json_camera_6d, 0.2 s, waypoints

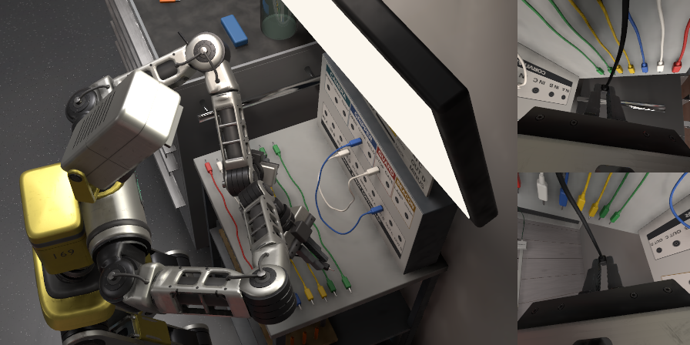R 132 193 1640, 66 67 35, 48 -73 49, 12. L 7 -26 1846, 22 -21 95, -96 -22 17, 12. Base. Camera 1603, -1 -56 -83
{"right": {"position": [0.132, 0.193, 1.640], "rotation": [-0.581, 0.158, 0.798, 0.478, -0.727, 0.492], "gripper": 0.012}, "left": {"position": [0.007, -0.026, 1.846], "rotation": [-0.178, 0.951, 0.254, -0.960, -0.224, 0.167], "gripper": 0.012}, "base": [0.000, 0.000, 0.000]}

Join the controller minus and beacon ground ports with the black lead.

{"right": {"position": [0.131, 0.169, 1.599], "rotation": [-0.649, 0.312, 0.694, 0.200, -0.810, 0.551], "gripper": 0.000}, "left": {"position": [0.030, 0.023, 1.792], "rotation": [-0.362, 0.880, 0.306, -0.833, -0.453, 0.318], "gripper": 0.000}, "base": [0.000, 0.000, 0.000]}
